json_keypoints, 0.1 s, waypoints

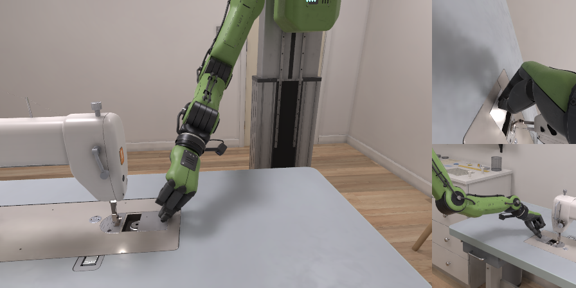R 552 -455 774, 12 -56 -82, 99 13 5, 0, tips 13 39 124, 17 50 125, 7 44 68, -10 42 61. Camera 1033 -390 1102, -93 8 -35, 9 100 -1
{"arm": {"points": [537.6, -388.6, 872.3, 542.0, -456.6, 773.0, 561.7, -454.0, 774.1], "thumb": [13.3, 39.5, 124.4], "index": [16.8, 49.8, 125.1], "middle": [6.5, 43.5, 68.4], "ring": [-10.1, 41.6, 60.8]}}

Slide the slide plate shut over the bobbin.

{"arm": {"points": [541.2, -423.3, 862.0, 539.1, -490.3, 762.0, 559.1, -489.1, 762.7], "thumb": [16.1, 46.1, 122.9], "index": [17.8, 45.8, 124.0], "middle": [6.5, 43.5, 68.9], "ring": [-10.1, 40.6, 61.6]}}
